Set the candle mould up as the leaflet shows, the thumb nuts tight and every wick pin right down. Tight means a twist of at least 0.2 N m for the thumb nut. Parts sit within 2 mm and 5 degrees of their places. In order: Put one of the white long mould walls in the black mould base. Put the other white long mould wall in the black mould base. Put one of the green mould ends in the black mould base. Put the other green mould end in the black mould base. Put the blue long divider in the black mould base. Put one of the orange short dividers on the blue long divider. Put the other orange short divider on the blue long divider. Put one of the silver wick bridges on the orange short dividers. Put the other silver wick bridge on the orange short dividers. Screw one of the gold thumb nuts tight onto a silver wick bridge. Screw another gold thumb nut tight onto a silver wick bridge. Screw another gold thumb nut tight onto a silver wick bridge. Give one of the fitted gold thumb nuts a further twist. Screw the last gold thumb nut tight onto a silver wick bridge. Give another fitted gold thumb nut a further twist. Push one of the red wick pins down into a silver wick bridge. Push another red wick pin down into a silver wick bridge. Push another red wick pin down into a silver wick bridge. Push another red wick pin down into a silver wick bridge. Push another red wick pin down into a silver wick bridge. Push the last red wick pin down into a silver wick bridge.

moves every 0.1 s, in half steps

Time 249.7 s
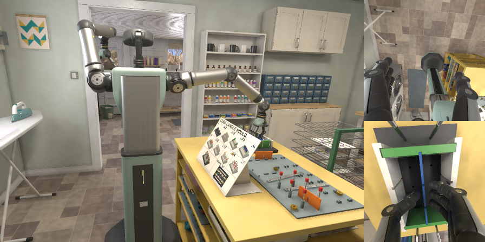C516 R642628625491600499403491478017t500482645i523516646m500517647r477516646e577517608 L355517680500600501597500523126t500576645i523426647m500426647r477426647e352456604

R497430497
R499444498
R499460498
R499480498
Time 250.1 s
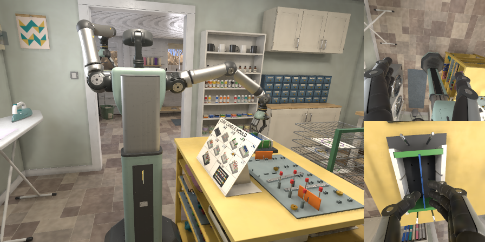C516 R641616625491600499403491478017t500482645i523516646m500517647r477516646e575508607 L354517680500600501597500523126t500576645i523426647m500426647r477426647e352456604

hold
hold
hold
Rt500499500i500501500r500501501
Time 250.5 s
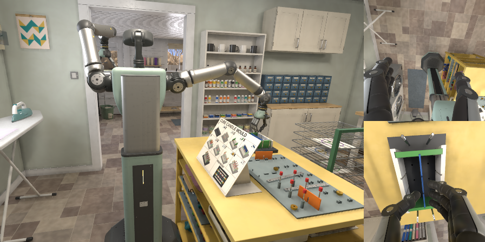C516 R642615626491600499403491478017t500482645i523516646m500517647r477516646e575508607 L354517680500600501597500523126t500576645i523426647m500426647r477426647e352456604

Rt500491503i500512503m500508502r500512503
Rt500477505i500540505m500527505r500540505
Rt500455503i500565495m500546502r500565495
Rt500450498i500571482m500549498r500571482
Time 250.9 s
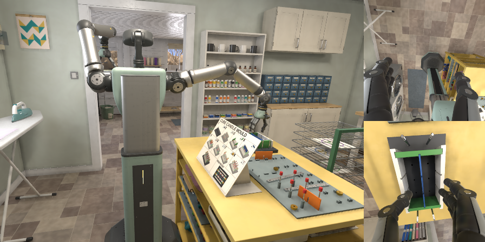C516 R642615626491600500403491478074t500456651i523562650m500548652r477562650e575508607 L354517680500600501597500523126t500576645i523426647m500426647r477426647e352456604

Rt500460495i500551479m500535495r500551479
Rt500477495
Rt500489496i500511491r500512491
Ri500505496
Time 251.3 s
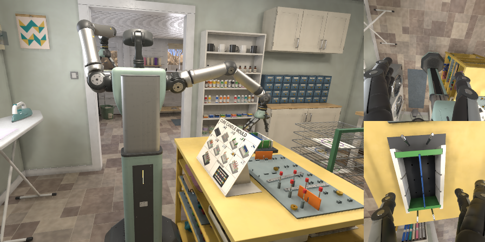C516 R642615626491600500403491478126t500426646i523600631m500573647r477601631e575508607 L354517680500600501597500523126t500576645i523426647m500426647r477426647e352456604

R498496494500498500500t500499499m500499499
R493496475502484499500t500504499m500495499
R487498452504470499500t500507500m500492500
R481498424506452498500t500510500m500491500e492472456
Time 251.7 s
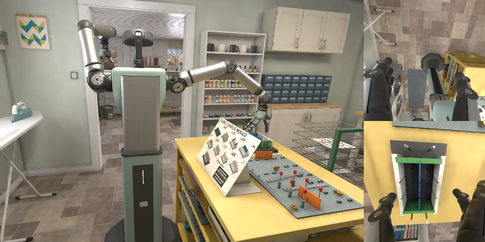C516 R640615619491600500408492462119t500431645i523603629m500567647r477602630e575505604 L354517680500600501597500523126t500576645i523426647m500426647r477426647e352456604

R477498402508436497500t500511500m500490500 L498498494
R474498388507426495500t500509500m500489500
R471498381505422496500t500507500m500489500
R469498379505420496500t500506500m500489500
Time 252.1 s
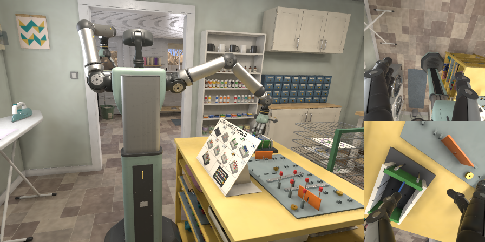C516 R634616595494600501441497419096t500441646i523603629m500554647r477602630e571497595 L354517680500600501597500523126t500576645i523426647m500426647r477426647e352456604

R470498383504422494500t500506500m500489500
R473498391504426494500t500507499m500489499
R475498403503434497500t500507499m500489500
R479504414501444497500t500508499m500489500
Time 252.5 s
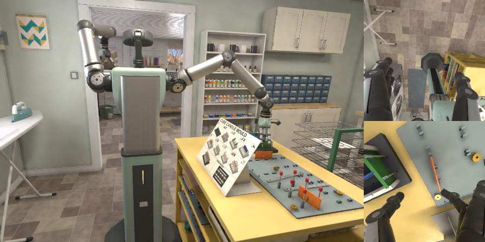C516 R629616573497600502490501400076t500448645i523603629m500542647r477602630e569494589 L354517680500600501597500523126t500576645i523426647m500426647r477426647e352456604

R484512431501456497500t500508499m500488500
R489522457501470497500t500509500m500488500
R494524477499484498500t500509500m500488500
R497516491t500509500m500488500
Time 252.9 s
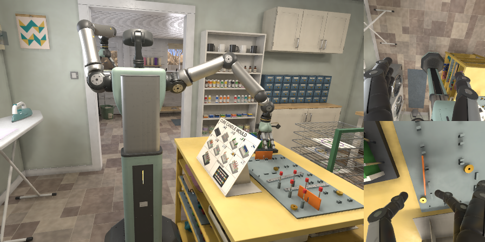C516 R627621565499600502510502401054t500457645i523603629m500528647r477602630e570497587 L355517680500600501597500523126t500576645i523426647m500426647r477426647e352456604

R499504496t500510500m500488500
Rt500511500m500495500
Rt500512500m500495500
Rt500512500
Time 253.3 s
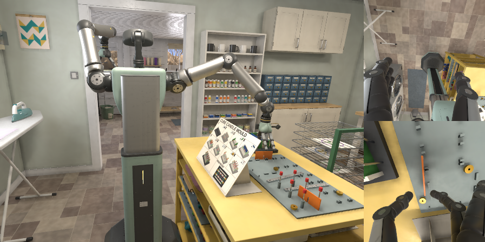C516 R627621565499600501510501400034t500468645i523603629m500520647r477602630e571498587 L354517680500600501597500523126t500576645i523426647m500426647r477426647e352456604

Rt500512500
Rt500501500m500497500
Rt500503499i500499501m500492498r500499501
Rt500502500i500500499m500501500r500500499
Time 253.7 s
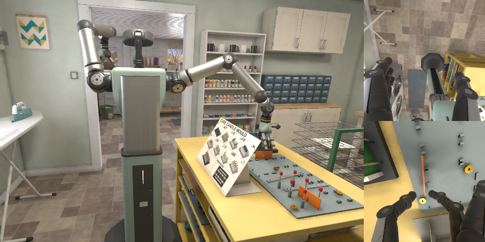C516 R627621565499600501510501400023t500474645i523602629m500515646r477602630e571498587 L355517680500600501597500523126t500576645i523426647m500426647r477426647e352456604

Rt500505500m500502500
Ri500501499
Rt500502500i500502498m500501500
Rt500503499i500502498m500494498r500503498
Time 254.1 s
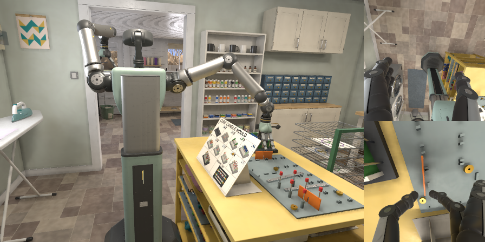C516 R627621565499600501510501400022t500478645i523600632m500518646r477598633e571498587 L354517680500600501597500523126t500576645i523426647m500426647r477426647e352456604

Rt500501500i500503497m500501500r500504496
Rt500502500i500503497m500498500
Rt500505499i500501499m500494498r500500499
R499502498t500501501i500504496m500502501r500502499
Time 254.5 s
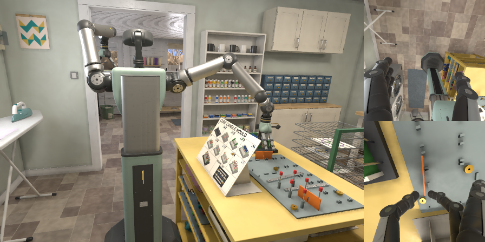C516 R627621565499600501510501400015t500481644i523598633m500513645r477601630e571498587 L354517680500600501597500523126t500576645i523426647m500426647r477426647e352456604

R499518498i500504496
R501534497499502498500t500499501i500504496
R503544497e509530484
R503544497e506530476
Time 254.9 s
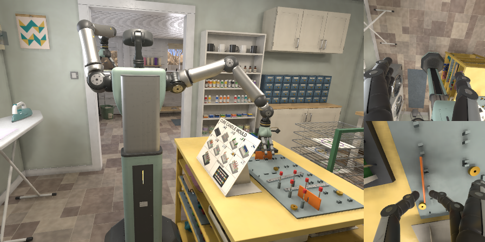C516 R628629565499600501509501400019t500480645i523598633m500518647r477603629e572502585 L355517680500600501597500523126t500576645i523426647m500426647r477426647e352456604

R499534498e506526481
R497524499e505520490
R497510497i500504496e502510495
Re502504499
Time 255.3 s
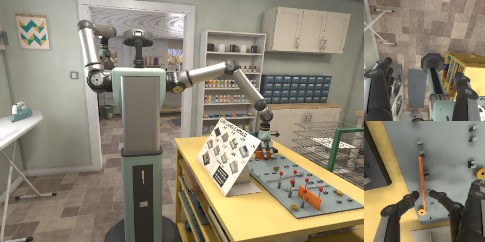C516 R628633564499600501509501400020t500480645i523598633m500518647r477603629e573506582 L355517680500600501597500523126t500576645i523426647m500426647r477426647e353456604

R499498498
hold
Rt500503500i500505496m500498500
Rt500506500m500495500
hold
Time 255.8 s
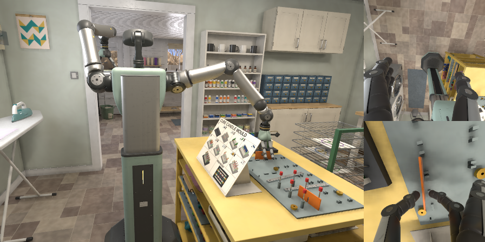C516 R628633565499600501509501400016t500482645i523600632m500516647r477603629e573506582 L355517680500600501597500523126t500576645i523426647m500426647r477426647e353456604

Rt500506500m500495500
Rt500506500m500494500
Rt500506500m500495500
Rt500506500m500494500
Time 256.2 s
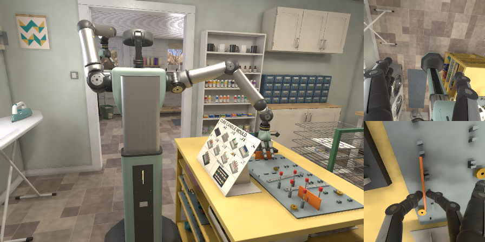C516 R628633565499600501509501400004t500489645i523602630m500510647r477603629e573506582 L354517680500600501597500523126t500576645i523426647m500426647r477426647e353456604

Rt500506500m500494500
Rt500503498m500495497r500499501
Rt500506496i500498501m500489494r500496504
Rt500510494i500495504m500483490r500494505
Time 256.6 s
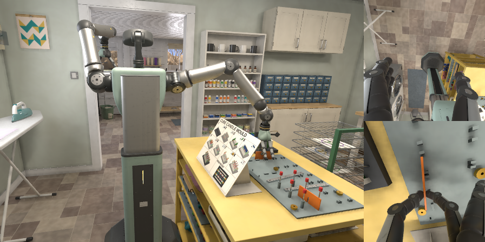C516 R628633565499600501509501400000t500491645i523601631m500508647r477602630e573506582 L354517680500600501597500523126t500576645i523426647m500426647r477426647e353456604

Ri500492506m500484492r500494505
Ri500494505r500494505
Ri500496503r500494505
Rr500494505
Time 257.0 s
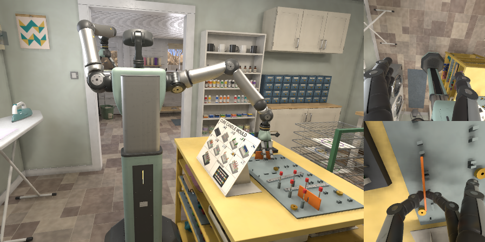C516 R628633565499600501509501400000t500491644i523590639m500508646r477595636e573506582 L355517680500600501597500523126t500576645i523426647m500426647r477426647e353456604

Ri500499500r500494504
hold
hold
R497496499i500502499r500496502
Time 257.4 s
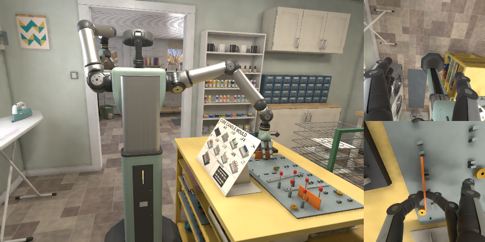C516 R628633565499600501509501400000t500491644i523585642m500508646r477589640e573506582 L355517680500600501597500523126t500576645i523426647m500426647r477426647e353456604

R497484499r500495503
R499468496
R499452496r500495503
R497444499
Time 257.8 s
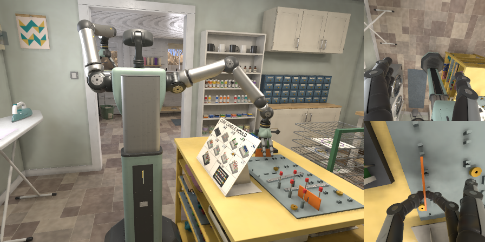C516 R628627564499600501509501400000t500491644i523588641m500508646r477584643e571501583 L355517680500600501597500523126t500576645i523426647m500426647r477426647e353456604

R497452499
R499462498
R499480498
R499492498
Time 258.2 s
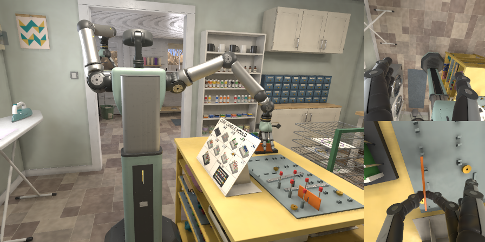C516 R628619564499600501509501400000t500491644i523589640m500508646r477582644e569496584 L354517680500600501597500523126t500576645i523426647m500426647r477426647e353456604

hold
hold
R498476501
R499456504
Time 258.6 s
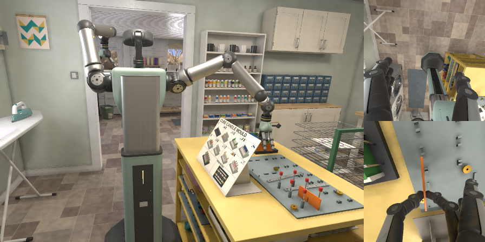C516 R628618565499600501509501400000t500491644i523589640m500508646r477582644e569495584 L355517680500600501597500523126t500576645i523426647m500426647r477426647e353456604

R501446515500498500500
R503448533500496500500
R510454556499496498500
R513466576499494498500e491478533
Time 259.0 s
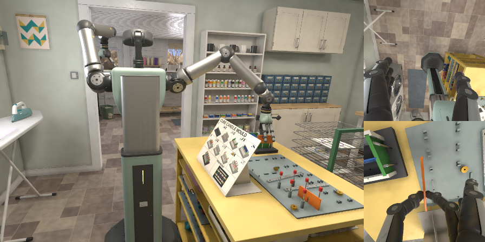C516 R629607572500600500511500401000t500491644i523589640m500508646r477582644e566488589 L354517680500600501597500523126t500576645i523426647m500426647r477426647e353456604

R516482596499492498500
R521490611499492498500
R522496618501492497500
R520500612501492497500
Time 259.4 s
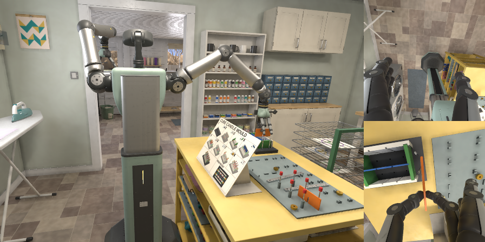C516 R634605595502600500517499401000t500491644i523589640m500508646r477582644e565486599 L355517680500600501597500523126t500576645i523426647m500426647r477426647e353456604

R517504600501492497500
R516508586501492497500
R513518564501494497500
R508528544
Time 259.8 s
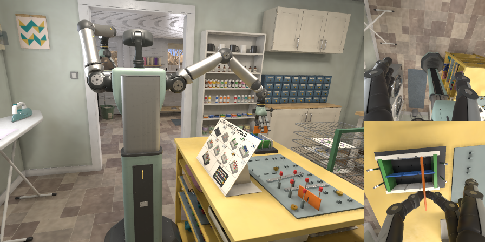C516 R638607615503600500522499402000t500491644i523589640m500508646r477582644e567490608 L354517680500600501597500523126t500576645i523426647m500426647r477426647e353456604

R503532525499498498500
R501528508
R498516501
hold
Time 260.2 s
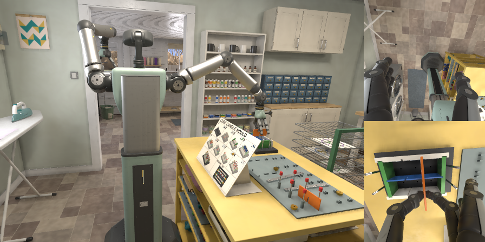C516 R638613618504600499523498403000t500491644i523589640m500508646r477582644e569494610 L355517680500600501597500523126t500576645i523426647m500426647r477426647e353456604

hold
hold
hold
hold
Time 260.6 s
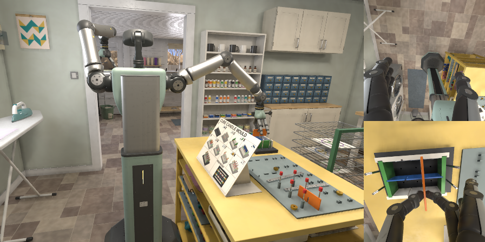C516 R638613618504600499523499403000t500491644i523589640m500508646r477582644e569494610 L354517680500600501597500523126t500576645i523426647m500426647r477426647e353456604

R499502498497500497500
R497506497494500494500
R495506498494502494500
R497502499495502493500
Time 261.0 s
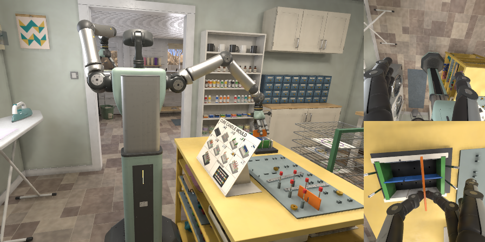C516 R638614618508600495522494403000t500491644i523589640m500508646r477582644e569494612 L354517680500600501597500523126t500576645i523426647m500426647r477426647e353456604

R499500498496500495500
hold
hold
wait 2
R497500499
